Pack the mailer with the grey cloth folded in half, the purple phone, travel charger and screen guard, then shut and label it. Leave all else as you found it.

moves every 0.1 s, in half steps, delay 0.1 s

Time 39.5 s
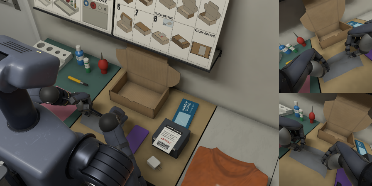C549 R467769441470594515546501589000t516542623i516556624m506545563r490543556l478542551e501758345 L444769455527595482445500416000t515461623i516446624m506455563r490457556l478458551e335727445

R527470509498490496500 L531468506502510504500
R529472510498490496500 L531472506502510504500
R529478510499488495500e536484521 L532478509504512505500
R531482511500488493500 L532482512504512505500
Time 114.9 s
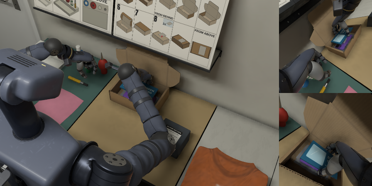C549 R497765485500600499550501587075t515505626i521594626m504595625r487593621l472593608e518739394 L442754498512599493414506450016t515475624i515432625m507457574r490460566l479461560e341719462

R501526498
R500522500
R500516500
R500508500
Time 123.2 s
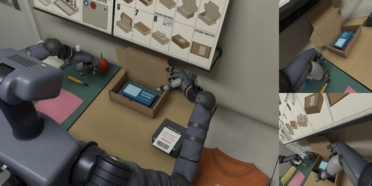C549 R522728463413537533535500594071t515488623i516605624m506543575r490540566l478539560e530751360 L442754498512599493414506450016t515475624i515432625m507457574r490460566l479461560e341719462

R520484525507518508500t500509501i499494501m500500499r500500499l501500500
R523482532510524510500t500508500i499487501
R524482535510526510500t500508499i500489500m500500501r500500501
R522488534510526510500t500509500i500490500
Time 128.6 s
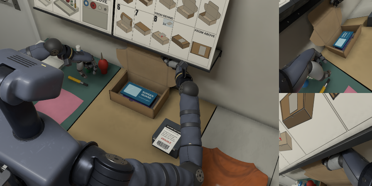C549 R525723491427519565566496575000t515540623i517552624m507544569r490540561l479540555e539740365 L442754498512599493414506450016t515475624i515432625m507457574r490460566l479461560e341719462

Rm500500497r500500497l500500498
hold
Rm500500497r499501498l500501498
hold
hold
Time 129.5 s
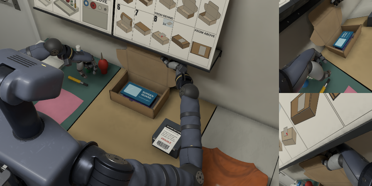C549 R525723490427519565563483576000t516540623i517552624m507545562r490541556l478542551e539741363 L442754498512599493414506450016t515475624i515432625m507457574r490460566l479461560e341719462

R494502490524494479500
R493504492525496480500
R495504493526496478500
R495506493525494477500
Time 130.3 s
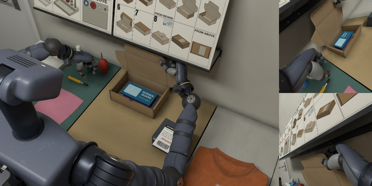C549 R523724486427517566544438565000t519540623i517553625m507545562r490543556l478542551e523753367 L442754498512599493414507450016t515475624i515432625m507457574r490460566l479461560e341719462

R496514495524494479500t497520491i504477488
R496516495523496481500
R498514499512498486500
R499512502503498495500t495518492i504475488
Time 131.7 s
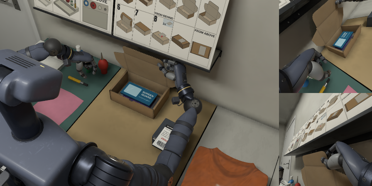C549 R521726483427516566529419551000t521545622i516555625m507545562r490543556l478542551e515756372 L441754497512599493414507450016t515475624i515432625m507457574r490460566l479461560e341719462

R502532504505498484500t497516492i505474488
R504502505497500505500
hold
hold
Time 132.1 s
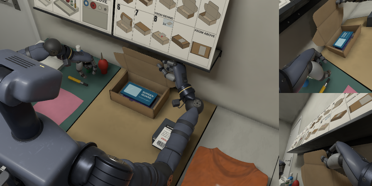C549 R521727483427517566524416548000t524547621i516555626m507545562r490543556l478542551e515755373 L441754498512599493414507450016t515475624i515432625m507457574r490460566l479461560e341719462

hold
hold
hold
R502502501t496510495i503484493 L503496499500500493500t500499500i500501500
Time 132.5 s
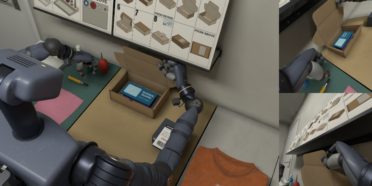C549 R521727483427516566526417549000t524546621i516554625m507545562r490543556l478542551e515756373 L442754498512599493414507450016t515475624i515432625m507457574r490460566l479461560e341719462

Rt499502499i501496499 L504490498501500487500t500496500i500503500
R502500501t500499500i500501500 L506484497499502481500t500494499i500505499r500500499
L510482494498504476500t500497500i500503500r500500499
R501498503t499498500i500501499 L515482495494506471500t500498499i500503499
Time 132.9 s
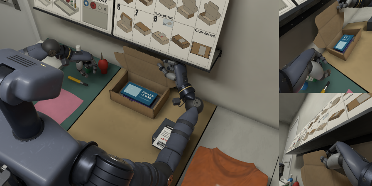C549 R521727483427517566526417549000t525546621i516556626m507545562r490543556l478542551e515755373 L443752497520598493414514451011t515472624i515435625m507457574r490460566l479461560e338719460

R502496504t499499500i500499499 L516482496489508471500t501492498i501509498m500500497r500500498l500500498
R502496504t497491501i499506499m500500502r500499501l500499501 L518480497488508472500t500501500i499500500m499500500r500500501l500501500
R502498504t494488502r500499502 L521480496485510473500t500497500i500503500m499500500r500500499l500500499
R501498505t493482503i499514500m500499507r500498506l501498505 L521482496485510473500t500502502i500498502m500500502r500500501l500500501
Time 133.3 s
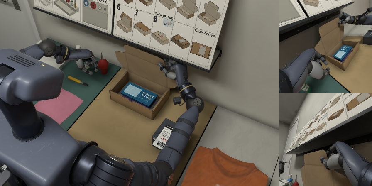C549 R522726484427517566526417549000t524542621i516559625m507545563r490543556l478541551e516755374 L447747496540590485416529454003t516466623i516441624m506457572r490460565l479461559e337721458

R501498505t494491502i499509500m500499504r500499504l501499504 L522484494486510471500t500499501i500502501
R502498504t497491501i500511499m500499506 L522488494486510471500t500497501
R502498504t498495501i500505500m499500505r500500502l500500502 L522490494485508473500t500496499i500505498
Rt499494500i501501500m499500505 L521494496487504474500t499497500i500502500
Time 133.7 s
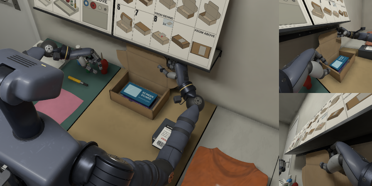C549 R522726485427517566526417550016t517527624i515572625m507544569r490541561l479540555e516754375 L453743495556577472420542457003t515467624i516441626m506457574r490460566l478461559e340728456

R502498504i500498501m500500503r500500502l500500502 L520498498486500476500t500495499i501506499
R502498504498500499500t499498500r500500502l500500502 L518500497486490480500t501488496i502512496m500500497r500500497l501500498
R502498504497500501500i500498500r500500502 L516502496485480482500t500499500i500501500m500499500r500500501l501500500
Rr500500502l500500501 L516502493486476485500i499495501m500500501r500500501l500500501
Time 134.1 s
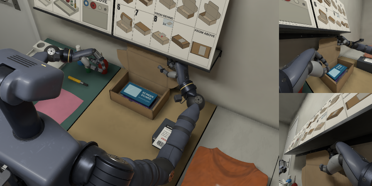C549 R523726486427517566525417550022t516521624i515574625m506543574r490541563l478540558e516753376 L458742494570563465429551451000t515460623i517448624m506457573r490460565l479461559e344736453

R502500501497500501500i500499500l501500501 L516502493486476485500l500500501
R502500504r500499501 L516502496486476485500t500502501e489506487
R502500504499500502500 L516502496486474485500t500501500e489498491
R502500504499500502500 L515502495485474487500t501496499i501504499m500500499r500500499l500500499e489492498
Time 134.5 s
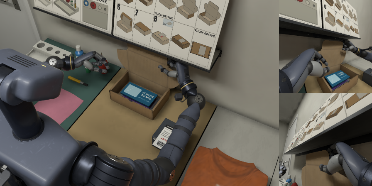C549 R523725487427518566526418551022t515521625i515573625m506543574r490541565l479539559e517753377 L462742493582550473446552433000t515462624i516443625m506457574r490460566l479461560e342739449

R502498504497500501500 L515500495486476485500t500499500i500501500m499500500r499500500l501500500e487474515
L516498496487478483500t500496499i500503499m500500499r500500499l500500499e488446537
R502498504497502501500 L514500496486478485500t500502501i500499501m500500501r500500501l500500501e495444541
L511502497486476485500t500498500i500501500m501500500r501500500l500499500
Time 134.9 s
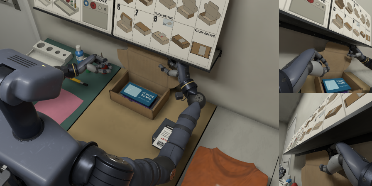C549 R524725487426518565527419553022t515521625i515573625m506543574r490540566l479539559e517752377 L466741492591537484466548419000t515460624i516446625m506457574r490460566l479461559e340733452

R501498503499500502500 L511504497485474487500t501494498i501506498m500500498r500500498l500500498
R502496504499500502500 L514502496485476487500t500501500i500499500m500499500r500500501l501500500
R502498504497500501500 L516502496485476487500t500499501i500500501m500500501r500500501l500500501
R502500504497500501500 L518502497486476485500t500498501i500502501
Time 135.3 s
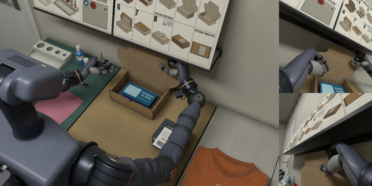C549 R524725488427518566528420553022t515521625i515573625m506543574r490540566l479539559e518752377 L468741492597526498487541410000t515459624i517446625m506456573r490460565l479461558e342731456

L518502497486476485500
R502500501497500501500 L515502497486476485500t500496499i500504499
L515502497486476485500t501489496i502510496m500500498r500500498l500500498
R502498501499500502500 L517502498486474485500t502483494i503516494m500500497r500500497l501500497
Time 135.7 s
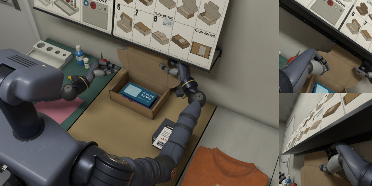C549 R524725489427519565528421555022t515521625i515573625m506543574r490540566l479539559e518751378 L472741492598515514508531405000t515459625i516447626m507457574r490460566l479461560e349738454

R501498503499500502500 L519500499486474485500t502478490i504521490m500500497
R501498503497500501500 L519502499485476487500m500500497r500500497l501499497
R499500502497500501500 L519502499485476487500t502481492i503519491m500500497r500500497
R500500500497500501500 L520500498486476485500m500500497r500500497l500500498
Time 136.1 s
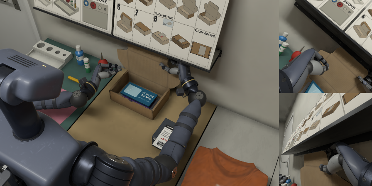C549 R525725489426519565529423556022t515521625i515573625m506543574r490540566l479539559e519751378 L476741493595507531529517406000t514456624i517448625m507456571r491460563l479460556e359748450

L522500499486476485500t503480491i504520490m500500497r500500497l500500498e559530481
R502500501499500502500 L522502501486480488500t503479491i504521490m500500497l500500498
L521500503490484490500m500500497r499499497l500499498
L521500508m500500497l500499498
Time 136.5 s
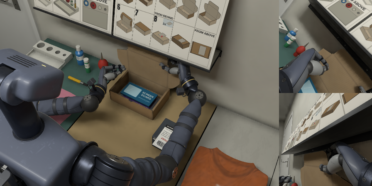C549 R525725490426520564530424557022t515521625i515573625m506543574r490540566l479539559e519751378 L480741493589501546546503411000t514457624i517448625m507456567r491460559l479460553e372754446

L524500511
L527500513m500499498r500499499l500499499
L528502516
L529504517500498500500m500499499r500498499
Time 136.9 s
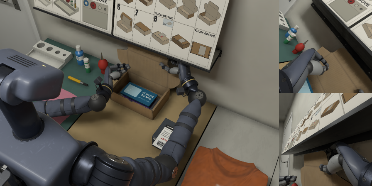C549 R525725490426520565530424557022t515521625i515573625m506543574r490540566l479539559e519751378 L486741496587500550550500413000t514456624i517448625m507456564r490459557l478459552e379755446

L530502520
L532502521
L532504521
L525502517
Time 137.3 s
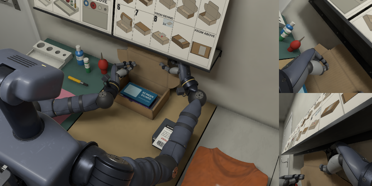C549 R525725490426520565530424557022t515521625i515573625m506543574r490540566l479539559e519751378 L493742500586500550550500414000t514456624i517448625m507455563r490457556l478458551e387755446

L516502512
L508500507e507492508
hold
hold
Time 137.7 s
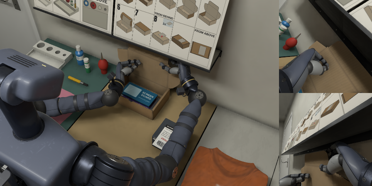C549 R525725490426520565530424557022t515521625i515573625m506543574r490540566l479539559e519751378 L497743503586499550550500414000t514456624i517448625m507455563r490457556l478458551e391753447

L500502500
hold
hold
hold
R498500499
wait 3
R497496498500502500500
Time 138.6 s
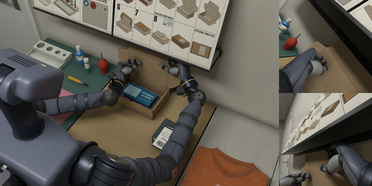C549 R525725490426520565530424557022t515521625i515573625m506543574r490540566l479539559e519751378 L497743503586500550550500414000t514456624i517448625m507455563r490457556l478458551e391753448

R493494496
R493496492
R494498490499500502500
R494498490
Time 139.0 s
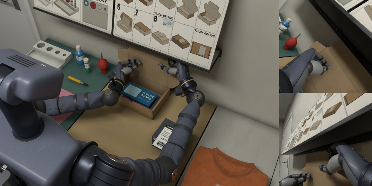C549 R523724488427520565530424557022t515521625i515573625m506543574r490540566l479539559e519752376 L497743503586500550550500414000t514456624i517448625m507455563r490457556l478458551e391753448

R494500490
R494500490
R493500492
R493500492i500498500 Lt504479491
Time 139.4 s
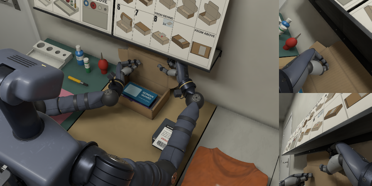C549 R522724486427519565531424557022t515521625i515574626m506543574r490540566l479539559e518753374 L497743503586500550550500414000t514457624i517448625m507455563r490457556l478458551e391753448

R493502489
R493502489i501497500
R493502492
R493504492i501496499
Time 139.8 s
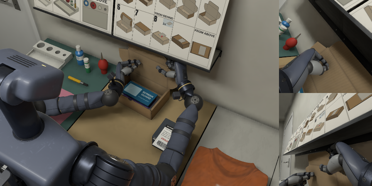C549 R521724484427519565531424557022t515521625i515574626m506543574r490540566l479539559e518755372 L497743503586500550550500414000t513457624i517448625m507455563r490457556l478458551e391753448

R493506492
R493506492
R495506493e505504487
R495506493i500496500e505504487
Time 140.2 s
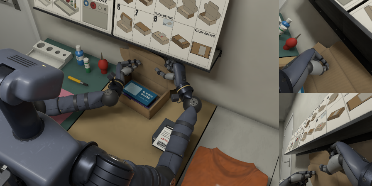C549 R520725482427519565531424557022t515521625i515573625m506543574r490540566l479539559e517756370 L497743503586500550550500414000t513457624i517448625m507455563r490457556l478458551e391753448

R494508490e497504489
R495508493e493506492
R495508493
R495506493i500497499
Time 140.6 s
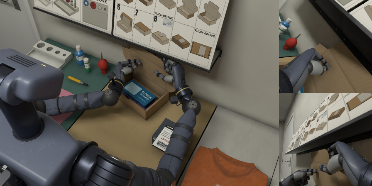C549 R519727481427519565531424557022t515521625i515572626m506543574r490540566l479539559e517757367 L497743503586500550550500414000t513456624i517448625m507455563r490457556l478458551e391753448

hold
hold
hold
R502496504t500501500 L500500500
R507492508i500499500 L501500498
